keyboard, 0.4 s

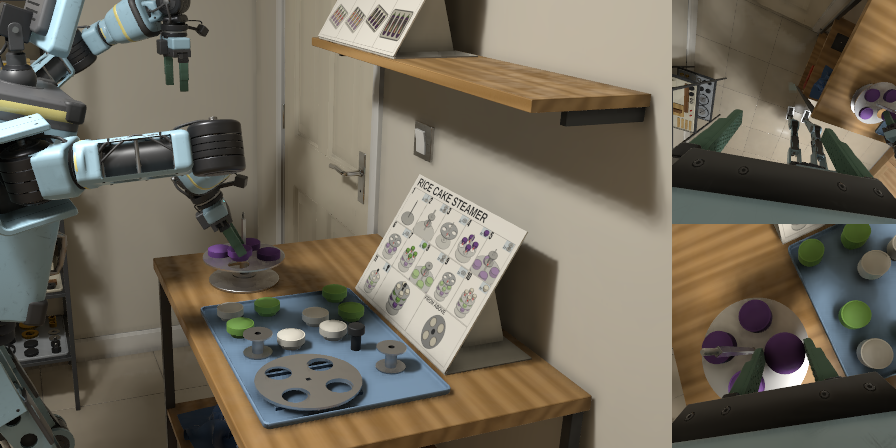R -202 618 1676, 49 87 9, 20 -1 -98, 54. L -409 321 2088, 0 100 0, 48 0 -88, 110. Base. Camera 725, 1 32 95, 100 -2 0

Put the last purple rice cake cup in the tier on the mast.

R> a3 f16 s1 i1 x4
